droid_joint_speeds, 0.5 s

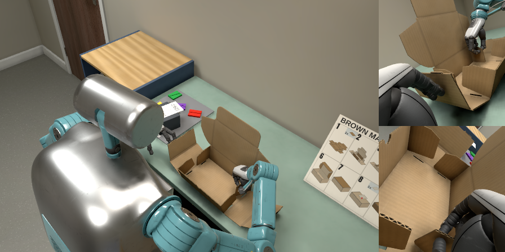R joints 43 25 -40 92 62 -74 -33, 489 -93 45, 1 0 -100, 32 95 0, 0, tips 18 36 106, 20 50 107, 6 45 61. L joints -3 45 4 112 93 -60 -27, 392 245 77, -4 -52 -85, -78 55 -30, 84, tips 15 3 124, 20 -94 127, 4 -97 125. Torso joints 346. Base. Camera -238 -596 1146, 50 54 -67, 73 -68 0

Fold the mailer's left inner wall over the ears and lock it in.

[0.00, 0.00, 0.00, 0.00, 0.00, 0.00, 0.00, 1.00, 0.000, 0.000, 0.000, 0.000, 0.000, 0.000, 0.000, 0.000, 0.000, -0.23, -0.40, -0.19, 0.75, -1.39, 0.31, 0.79, 0.22, 0.000, -0.001, 0.001, 0.001, 0.000, 0.001, 0.000, -0.001, 0.000, 0.001, 0.000, 0.000, 0.000]
